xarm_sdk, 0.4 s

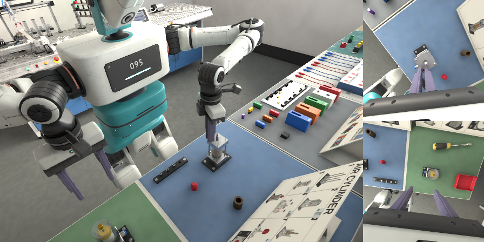R 305 -288 233, 0 0 -100, -8 -100 0, 71. L 359 118 136, 1 0 -100, 88 -48 1, 9. Base. Camera 696 -318 684, -57 51 -65, 71 70 -7
right.set_servo_cartesian([304.7, -287.9, 233.2, -180.0, 0.1, -4.8])
right.set_gripper_position(475)
left.set_servo_cartesian([359.3, 117.7, 136.0, 179.5, -0.3, 61.1])
left.set_gripper_position(61)
base.move(0.0, 0.0, 0.0)

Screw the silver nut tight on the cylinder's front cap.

right.set_servo_cartesian([304.2, -288.2, 233.5, -180.0, 0.1, -4.7])
left.set_servo_cartesian([357.7, 117.2, 136.4, 180.1, -0.2, 7.2])
left.set_gripper_position(1)
base.move(-0.1, 0.0, 0.0)
